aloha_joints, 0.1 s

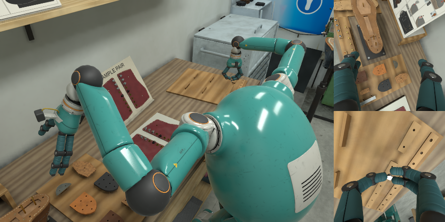R joints 85 99 -63 96 -79 83 -37, 480 -467 879, 1 0 -100, -55 -83 0, 6, tips 0 -13 129, 12 9 129, -12 12 131. L joints 117 146 -62 119 -94 104 -6, 244 625 1129, 20 54 -82, 98 -7 19, 126, tips 0 75 145, 12 -74 147, -12 -74 147. Torso joints 391. Base. Camera -338 676 1611, 64 -50 -58, -62 -79 0
[2.045, 2.556, -1.080, 2.075, -1.637, 1.823, -0.098, 1.00, 0.000, 0.075, 0.145, 0.012, -0.074, 0.147, -0.012, -0.074, 0.147, 1.484, 1.733, -1.095, 1.676, -1.387, 1.443, -0.648, 0.05, 0.000, -0.013, 0.129, 0.012, 0.009, 0.129, -0.012, 0.012, 0.131, 0.391, 0.000, 0.000, 0.000]

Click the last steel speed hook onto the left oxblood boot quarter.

[2.045, 2.556, -1.080, 2.074, -1.638, 1.822, -0.098, 1.00, 0.000, 0.075, 0.145, 0.012, -0.074, 0.147, -0.012, -0.074, 0.147, 1.508, 1.700, -1.070, 1.769, -1.407, 1.477, -0.599, 0.02, 0.000, -0.011, 0.128, 0.012, 0.009, 0.129, -0.012, 0.009, 0.130, 0.391, 0.000, 0.000, 0.000]
